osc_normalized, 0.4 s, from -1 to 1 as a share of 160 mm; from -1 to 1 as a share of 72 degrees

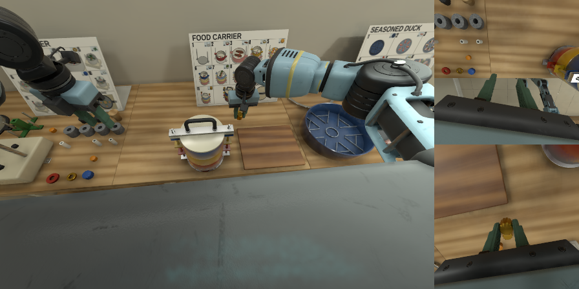R 569 -149 61, 1 0 -100, 0 100 0, 26. L 437 292 232, 0 0 -100, -24 -97 0, 43. Base. Head -6 60. Camera 151 -7 553, 49 -5 -87, -10 -99 0

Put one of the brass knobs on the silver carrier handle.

[-0.096, 0.041, 0.380, 0.002, 0.006, 0.115, 1.00, 0.000, 0.000, 0.000, 0.000, 0.000, 0.000, 0.22, 0.000, 0.000, 0.000, 0.000, 0.000]
